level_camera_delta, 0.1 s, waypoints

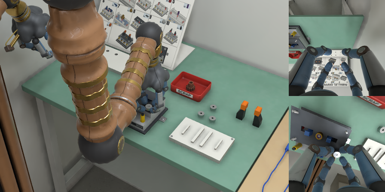R 18 1018 1117, 0 100 0, 54 0 -84, 30, tips 0 -25 179, 25 0 179, 0 24 179, -25 0 178. L -333 881 1279, 26 88 39, -94 33 -12, 50, tips 0 35 179, 35 0 179, 0 -35 179, -34 0 179. Base. Camera 1102, 0 66 75, 100 0 0

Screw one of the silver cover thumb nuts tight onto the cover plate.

R500501500500431500499t500500500i500500500m500500500r500500500 L500500500500499500499t500500499i500500500m500500500r500500500 B500500500
